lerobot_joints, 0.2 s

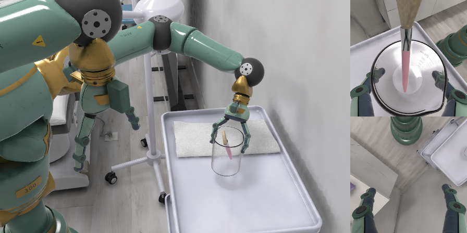R joints 142 12 -104 78 135 -98 -27, 358 11 1223, 0 0 -100, 0 100 0, 83, tips 0 -50 96, 0 49 97. L joints 33 90 -38 90 130 -76 4, 338 358 970, 13 -63 -77, -98 -20 0, 62, tips 0 37 97, 0 -36 97. Torso joints 382. Camera 652 -213 1535, -51 62 -60, 78 63 -1
{"right_j1.pos": 141.7, "right_j2.pos": 12.3, "right_j3.pos": -104.0, "right_j4.pos": 77.6, "right_j5.pos": 135.5, "right_j6.pos": -98.3, "right_j7.pos": -27.3, "right_grip.pos": 100, "right_thumb_x.pos": 0.0, "right_thumb_y.pos": -49.5, "right_thumb_z.pos": 96.5, "right_index_x.pos": 0.0, "right_index_y.pos": 49.0, "right_index_z.pos": 96.9, "left_j1.pos": 33.5, "left_j2.pos": 89.7, "left_j3.pos": -37.8, "left_j4.pos": 90.1, "left_j5.pos": 130.1, "left_j6.pos": -75.7, "left_j7.pos": 3.5, "left_grip.pos": 75, "left_thumb_x.pos": 0.0, "left_thumb_y.pos": 36.7, "left_thumb_z.pos": 96.7, "left_index_x.pos": 0.0, "left_index_y.pos": -36.3, "left_index_z.pos": 97.4, "t1.pos": 381.8}

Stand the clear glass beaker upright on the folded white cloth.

{"right_j1.pos": 141.7, "right_j2.pos": 12.3, "right_j3.pos": -104.0, "right_j4.pos": 77.6, "right_j5.pos": 135.4, "right_j6.pos": -98.3, "right_j7.pos": -27.3, "right_grip.pos": 100, "right_thumb_x.pos": 0.0, "right_thumb_y.pos": -49.5, "right_thumb_z.pos": 96.5, "right_index_x.pos": 0.0, "right_index_y.pos": 49.0, "right_index_z.pos": 96.9, "left_j1.pos": 29.7, "left_j2.pos": 98.7, "left_j3.pos": -43.8, "left_j4.pos": 88.4, "left_j5.pos": 140.8, "left_j6.pos": -71.8, "left_j7.pos": -5.9, "left_grip.pos": 57, "left_thumb_x.pos": 0.0, "left_thumb_y.pos": 13.8, "left_thumb_z.pos": 94.5, "left_index_x.pos": 0.0, "left_index_y.pos": -2.0, "left_index_z.pos": 90.6, "t1.pos": 381.8}
